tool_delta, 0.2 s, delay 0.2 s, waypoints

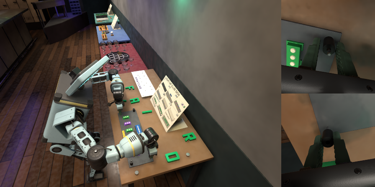R 47 953 546, 1 100 0, -27 0 96, 19. L -204 985 974, -1 100 0, -26 0 97, 29. Base. Camera 1018, -1 62 78, 100 2 0

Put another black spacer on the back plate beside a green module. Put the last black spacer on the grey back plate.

R500500518500501499481 L500500500500500499500 B500500500
